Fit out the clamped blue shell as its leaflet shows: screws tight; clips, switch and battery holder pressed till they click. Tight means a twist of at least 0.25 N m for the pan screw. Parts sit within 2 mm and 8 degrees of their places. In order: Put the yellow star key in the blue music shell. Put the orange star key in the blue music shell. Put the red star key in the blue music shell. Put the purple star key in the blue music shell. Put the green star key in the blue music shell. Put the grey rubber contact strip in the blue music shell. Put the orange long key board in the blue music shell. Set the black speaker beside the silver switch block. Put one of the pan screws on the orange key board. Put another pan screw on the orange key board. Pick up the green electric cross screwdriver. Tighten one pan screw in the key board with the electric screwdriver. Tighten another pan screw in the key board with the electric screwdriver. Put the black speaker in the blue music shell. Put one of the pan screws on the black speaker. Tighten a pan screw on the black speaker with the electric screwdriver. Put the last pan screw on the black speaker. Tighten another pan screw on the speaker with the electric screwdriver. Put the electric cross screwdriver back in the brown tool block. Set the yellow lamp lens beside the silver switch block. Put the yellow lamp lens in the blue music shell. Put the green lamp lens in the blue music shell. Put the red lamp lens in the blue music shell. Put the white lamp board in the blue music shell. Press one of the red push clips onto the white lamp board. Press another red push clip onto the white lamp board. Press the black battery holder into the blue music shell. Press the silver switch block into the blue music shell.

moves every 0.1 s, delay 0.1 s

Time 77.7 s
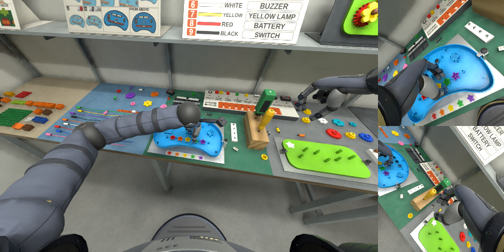C549 R589568320500600500476500597026t515526625i524567625m506567626r490540566l479539559e637551236 L505619334497599486481485403026t515474624i524433625m506433625r490460566l478461559e422583307 E500549

L483495518505498499500
L478493524506497499500
L477493525506497499500
L480495522506498499500
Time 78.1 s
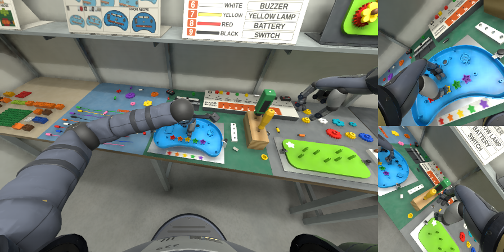C549 R589568320500600500476500597026t515526625i524567625m506567626r490540566l479539559e637551236 L498617343499600493485493401026t515474624i524433625m506433625r490460566l478461559e415581306 E500549

L484496518505498499500
L487496514504498499500
L491497509
L495499505501499500500
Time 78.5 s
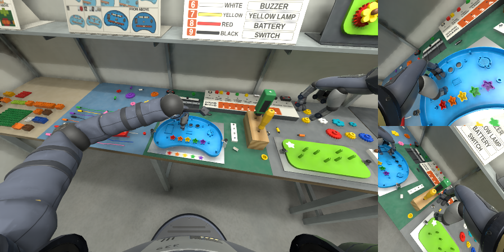C549 R589568320500600500476500597026t515526625i524567625m506567626r490540566l479539559e637551236 L492615350500600499487499401026t515474624i524433625m506433625r490460566l478461559e411580304 E500549

L497499503
L499500501
hold
hold
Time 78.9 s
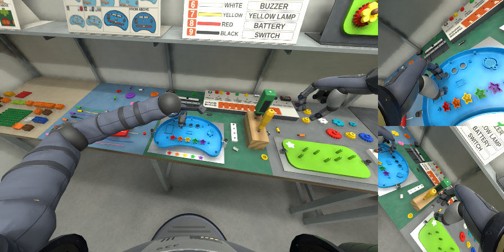C549 R589568320500600500476500597026t515526625i524567625m506567626r490540566l479539559e637551236 L491615352500600500488500401026t515474624i524433625m506433625r490460566l478461559e410580304 E500549

B500500499
B500500490
B500500472
R501500499 B500500454
R503500498 L503499499 B500500443
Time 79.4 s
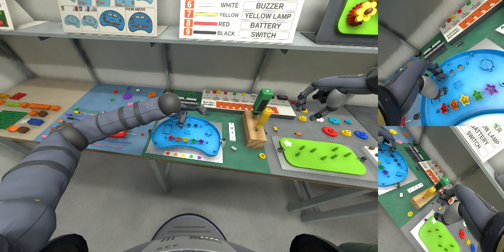C549 R589568320500600500476500597026t515526625i524567625m506567626r490540566l479539559e638551233 L491615351500600500488500401026t515474624i524433625m506433625r490460566l478461559e413580306 E500549

B500500441
B500500446
B500500458
B500500476
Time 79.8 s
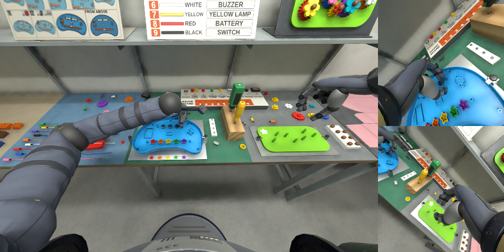C549 R589568320500600500476500597026t515526625i524567625m506567626r490540566l479539559e637551235 L491615351500600500488500401026t515474624i524433625m506433625r490460566l478461559e410580304 E500549

R498500501 L498500500
hold
hold
L499500500
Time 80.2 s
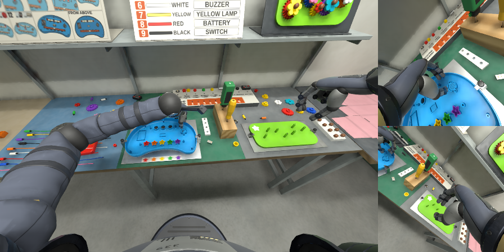C549 R589568320500600500476500597026t515526625i524567625m506567626r490540566l479539559e637551236 L491615351500600500488500401026t515474624i524433625m506433625r490460566l478461559e411580304 E500549

hold
hold
hold
L496497505
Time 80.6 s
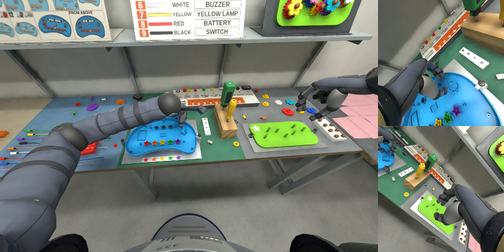C549 R589568320500600500476500597026t515526625i524567625m506567626r490540566l479539559e637551236 L491615351500600500488500401026t515474624i524433625m506433625r490460566l478461559e410580304 E500549

L492494510500499500500
L485495518500498500500
L479499525500497500500
L474501530500496500500
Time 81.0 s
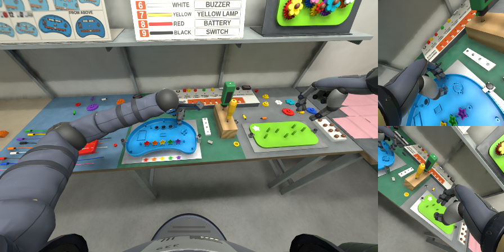C549 R589568320500600500476500597026t515526625i524567625m506567626r490540566l479539559e637551236 L486613357500600500490500401026t515474624i524433625m506433625r490460566l478461559e408579304 E500549

L472503532500496500500
L470504533501497500500
L470505534501497500500
L470506534500496500500e496496499
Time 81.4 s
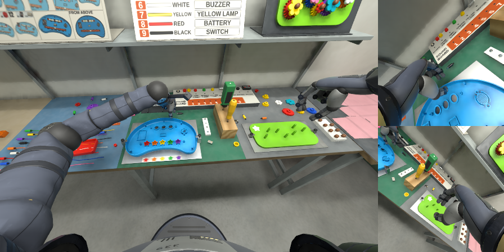C549 R589568320500600500476500597026t515526625i524567625m506567626r490540566l479539559e637551236 L474615371500600500495500400026t515474624i524433625m506433625r490460566l478461559e405578302 E500549

L471506534500496500500e499495501
L472505534501496500500e501496502
L473505534501496500500e504497503
L472507533501496500500
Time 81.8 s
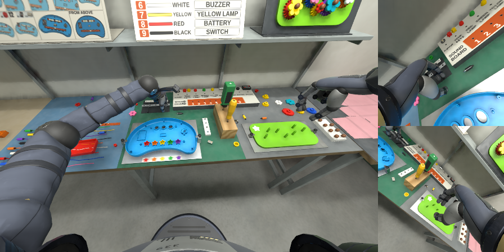C549 R589568320500600500476500597026t515526625i524567625m506567626r490540566l479539559e637551236 L462617386500600499501499400026t515474624i524433625m506433625r490460566l478461559e406576304 E500549

L471508532501497500500
L474510530501497500500
L478512527501497500500
L486514519501497500500
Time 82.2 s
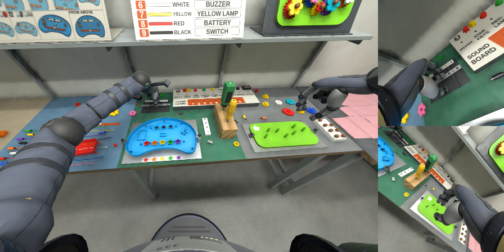C549 R589568320500600500476500597026t515526625i524567625m506567626r490540566l479539559e637551236 L450621399500600500506500400026t515474624i524433625m506433625r490460566l478461559e411576306 E500549

L492514511
L497511504
L498507501
hold
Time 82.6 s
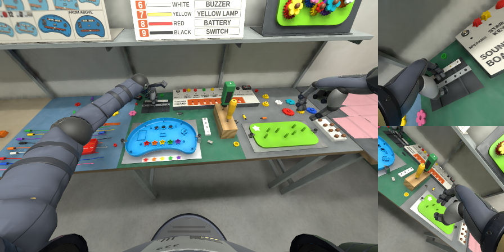C549 R589568320500600500476500597026t515526625i524567625m506567626r490540566l479539559e637551236 L447626404500600500508500400026t515474624i524433625m506433625r490460566l478461559e413577306 E500549

hold
L501500500
hold
hold
hold
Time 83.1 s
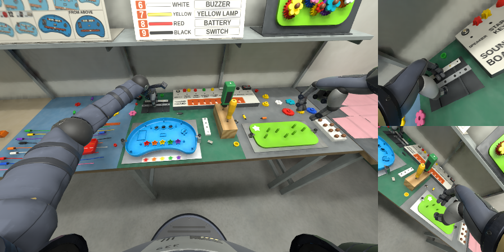C549 R589568320500600500476500597026t515526625i524567625m506567626r490540566l479539559e637551236 L447627404500600501508500400026t515474624i524433625m506433625r490460566l478461559e413577306 E500549

L501501501
L503503502499500500500
L502506502
L501507501
L499506500
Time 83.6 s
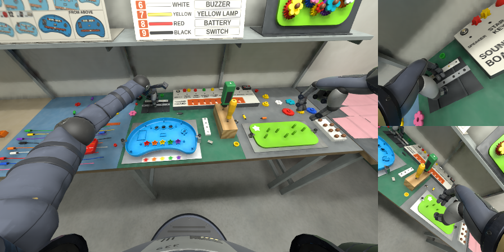C549 R589568320500600500476500597026t515526625i524567625m506567626r490540566l479539559e637551236 L447629405500600500508500400025t515474624i524433625m506433625r490460566l478461559e415578307 E500549

L499505500
hold
hold
Lt500499500
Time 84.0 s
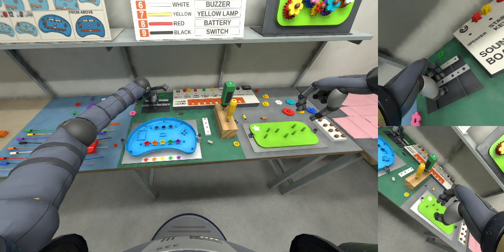C549 R589568320500600500476500597026t515526625i524567625m506567626r490540566l479539559e637551236 L447630405500600500508500400025t515474624i524433625m506433625r490460566l478461559e415578307 E500549

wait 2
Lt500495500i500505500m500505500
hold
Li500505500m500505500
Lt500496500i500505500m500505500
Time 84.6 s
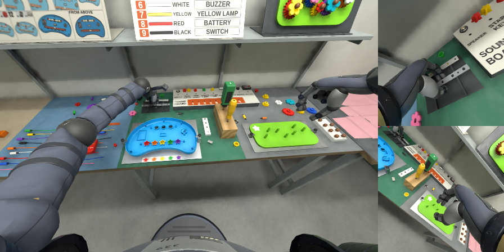C549 R589568320500600500476500597026t515526625i524567625m506567626r490540566l479539559e637551236 L447630405500600500508500400018t515470624i524436625m506437625r490460566l478461559e415578307 E500549

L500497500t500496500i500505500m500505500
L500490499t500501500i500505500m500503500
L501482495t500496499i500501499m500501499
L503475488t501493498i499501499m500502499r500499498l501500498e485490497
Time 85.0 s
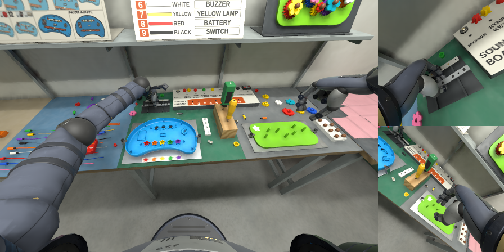C549 R589568320500600500476500597026t515526625i524567625m506567626r490540566l479539559e637551236 L447628404500600500508500400014t515470625i524441626m507441626r490460566l478461559e414577307 E500549

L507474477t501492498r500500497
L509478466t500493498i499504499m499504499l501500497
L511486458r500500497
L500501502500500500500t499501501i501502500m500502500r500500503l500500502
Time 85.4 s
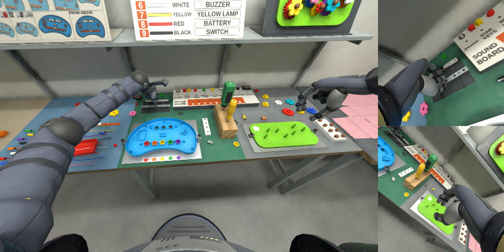C549 R589568320500600500476500597026t515526625i524567625m506567626r490540566l479539559e637551236 L450619395500600500508500400005t516462623i523442625m506443625r490460563l479461557e406575304 E500549

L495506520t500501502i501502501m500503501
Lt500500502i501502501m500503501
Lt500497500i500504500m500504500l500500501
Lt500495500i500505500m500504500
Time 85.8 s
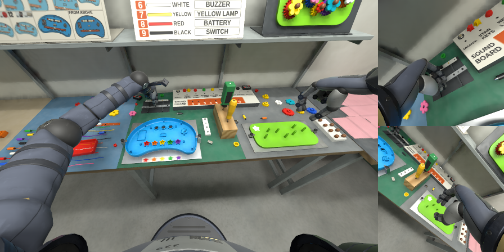C549 R589568320500600500476500597026t515526625i524567625m506567626r490540566l479539559e637551235 L450619396500600500508500400003t515463625i524445626m506446626r490460566l479461559e406576303 E500549

Lt500498500i499501500m500501500
L498504504t500501500i500498500m500497500
L496508509500499500500t500507500i500491500m500491500
L495508509500498500500t500512500i500487500m500487500
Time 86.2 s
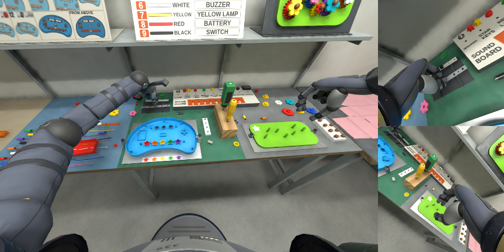C549 R589568320500600500476500597026t515526625i524567625m506567626r490540566l479539559e637551236 L450619396500600500508500400000t515460625i523448625m506448625r490460566l479461559e407576304 E500549

L495507506t500511500i500488500m500488500
L496509505500499500500i500493500
L497512506500498500500
L498512505
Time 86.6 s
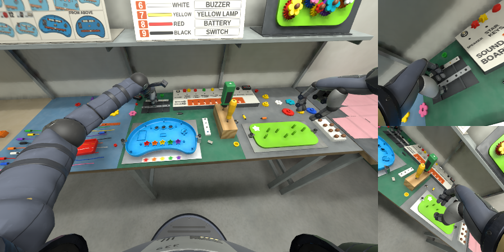C549 R589568320500600500476500597026t515526625i524567625m506567626r490540566l479539559e637551236 L448623399500600500510500400022t515472625i524434625m506434625r490460566l479461559e409577305 E500549

L498509502
L499504501
L500501500
hold
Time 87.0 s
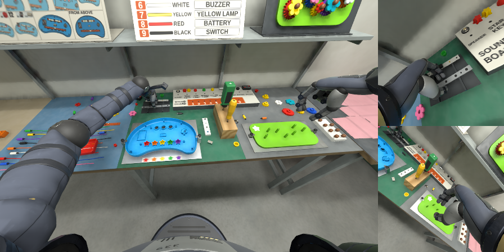C549 R589568320500600500476500597026t515526625i524567625m506567626r490540566l479539559e637551236 L447627401500600500511500401024t515472624i524434625m506433625r490460566l479461559e411578305 E500549

hold
hold
L502501501
L504503501
L504506501
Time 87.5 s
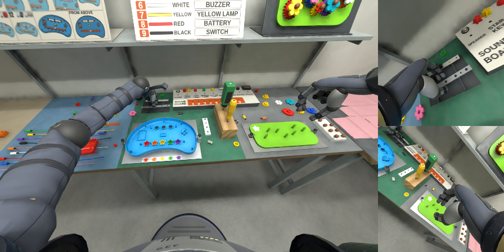C549 R589568320500600500476500597026t515526625i524567625m506567626r490540566l479539559e637551236 L448627401500600500511500401024t515472624i524434625m506433625r490460566l479461559e412578306 E500549

L501508500
L499507500
L500505500
L500503500
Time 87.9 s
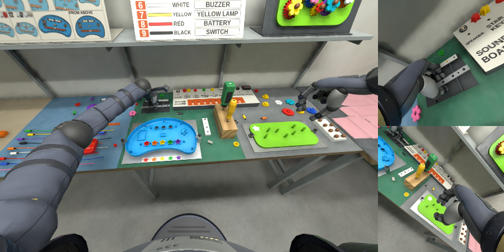C549 R589568320500600500476500597026t515526625i524567625m506567626r490540566l479539559e637551236 L448630401500600500511500401024t515472624i524434625m506433625r490460566l479461559e413580305 E500549

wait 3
L500500500
hold
hold
Lt500494500i500505500m500505500
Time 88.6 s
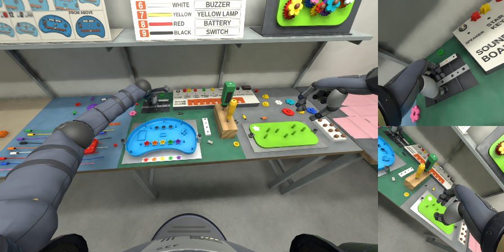C549 R589568320500600500476500597026t515526625i524567625m506567626r490540566l479539559e637551236 L448631401500600500511500401024t515472624i524434625m506433625r490460566l479461559e413580305 E500549

hold
Lt500494500i500506500m500505500
Lt500495500i500506500m500505500
Lt500500499i500504500m500505500
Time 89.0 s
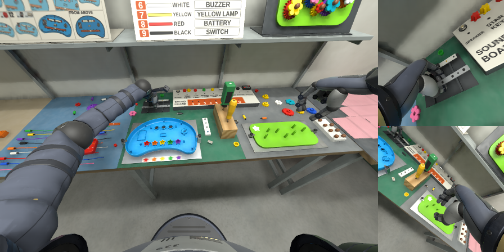C549 R589568320500600500476500597026t515526625i524567625m506567626r490540566l479539559e637551236 L448631401500600500511500401014t515468625i524439626m506439626r490460566l479461559e413580305 E500549

Lt500498499i499502499m500501499
Lt500492497i499503498m500502498r500500498l500500499
Lt501491498m500501499r500500497l500500497
L500496499l501500497
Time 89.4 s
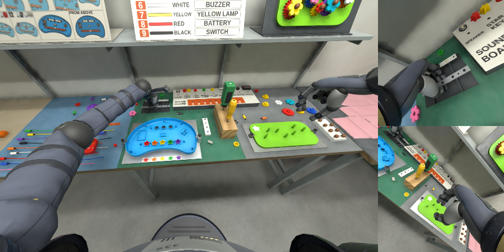C549 R589568320500600500476500597026t515526625i524567625m506567626r490540566l479539559e637551236 L448631401500600500511500401012t515467624i524440625m506439625r490460565l478461558e413580305 E500549

L499489499t501494499m500502499r500500497
L500481495r500500497l501499498e491491499
L503476487e485489497
L507476475
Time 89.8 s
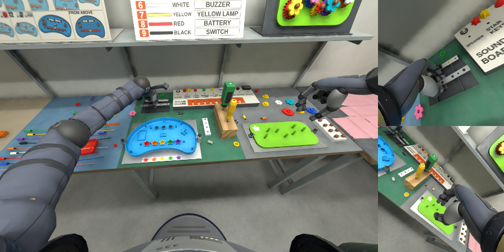C549 R589568320500600500476500597026t515526625i524567625m506567626r490540566l479539559e637551236 L449624399500600500511500401012t515467624i524440625m506439625r490460561l479460555e409577305 E500549

L510480463r500499498l500499498
L512486454500501500500
L514492450
L515495449
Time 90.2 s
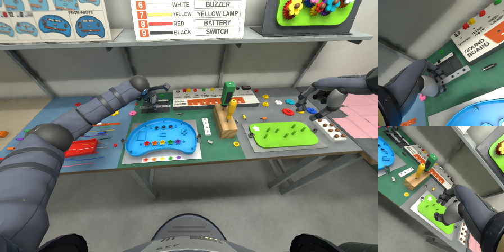C549 R589568320500600500476500597026t515526625i524567625m506567626r490540566l479539559e637551236 L453617383500600501511501401012t515467624i524440625m506439625r490459560l479459553e401577300 E500549

L517497447e483502487
L517497447499501500500
L516498448
L515499449
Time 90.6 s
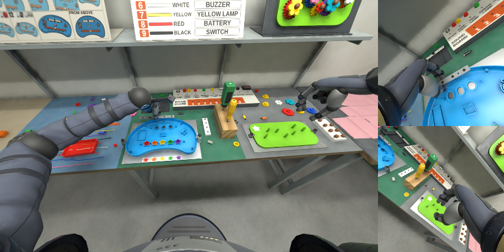C549 R589568320500600500476500597026t515526625i524567625m506567626r490540566l479539559e637551236 L460616361500600501510501401012t515467624i524440625m506439625r490459559l479459553e393578295 E500549

L515501448499501500500
L514504451e496505495
L512506459
L509510470
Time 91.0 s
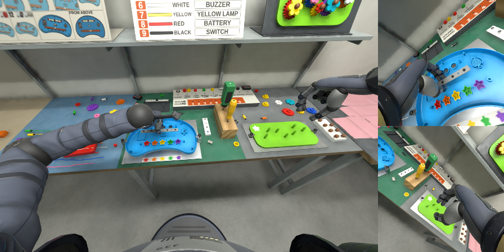C549 R589568320500600500476500597026t515526625i524567625m506567626r490540566l479539559e637551236 L466617338500600501509501400012t515467624i524440625m506439625r490459559l479459553e391581291 E500549

L507512481
L504511490499501500500
L501509496
L499505498
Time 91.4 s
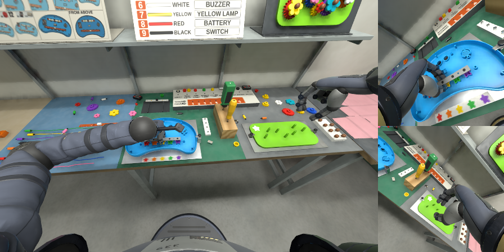C549 R589568320500600500476500597026t515526625i524567625m506567626r490540566l479539559e637551236 L468621333500600501508501400012t515467624i524440625m506439625r490459559l479459553e391584290 E500549

hold
L500501500
hold
hold
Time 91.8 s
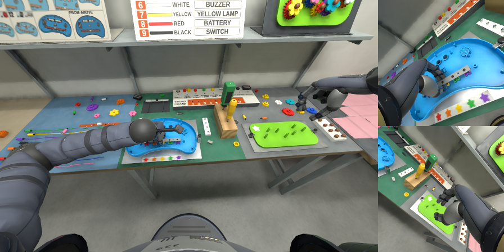C549 R589568320500600500476500597026t515526625i524567625m506567626r490540566l479539559e637551236 L468622332500600500508500400012t515467624i524440625m506439625r490459559l479459553e391585290 E500549

hold
L500501500500498500500
L501502501500497500500
hold
L500501500
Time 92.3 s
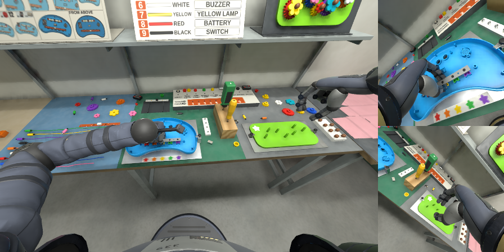C549 R589568320500600500476500597026t515526625i524567625m506567626r490540566l479539559e637551236 L468623333500600500511500401012t515467624i524440625m506439625r490459559l479459553e392585290 E500549

L499502500
L499504500
hold
L500501500
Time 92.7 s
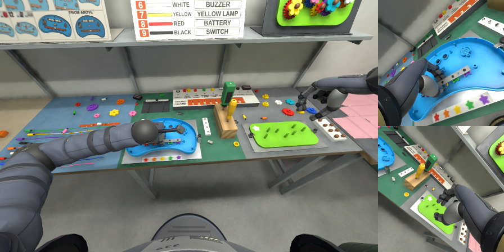C549 R589568320500600500476500597026t515526625i524567625m506567626r490540566l479539559e637551236 L468624333500600500511500401012t515467624i524440625m506439625r490459559l479459553e392586290 E500549

hold
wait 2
Lt501497499i500501500m500501500
Lt500499500i500501500m500501500
Lt500502500i500498500m500498500
